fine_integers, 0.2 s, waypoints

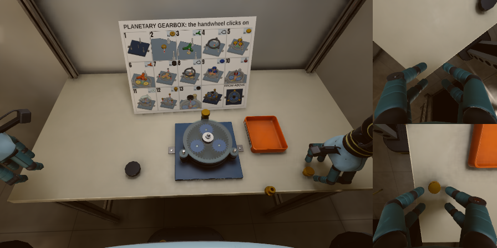R 302 -384 43, 0 0 -100, 100 1 0, 38, tips 18 -27 131, 19 27 131, -19 28 131, -19 -27 131. L 289 370 135, 0 0 -100, -65 -76 0, 28, tips 19 22 131, 19 -23 131, -19 -22 131, -19 21 131. Base. Head -1 56. Camera 123 -2 538, 56 -1 -83, -2 -100 0
30204,-38448,4270,22095,22295,30,3842,1839,-2730,13093,1857,2732,13118,-1857,2769,13118,-1857,-2734,13126,28931,36956,13455,29424,-10946,-1,2805,1862,2154,13060,1857,-2271,13145,-1857,-2179,13079,-1857,2146,13106,0,0,0,-223,9697

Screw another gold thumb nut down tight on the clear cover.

30199,-38456,2626,22072,22270,74,3862,1838,-2761,13065,1857,2723,13105,-1857,2776,13113,-1857,-2738,13120,28922,36981,13442,29414,-10941,-3,2827,1862,2231,13061,1857,-2277,13140,-1857,-2204,13086,-1857,2153,13101,7,10,-3,-217,9695
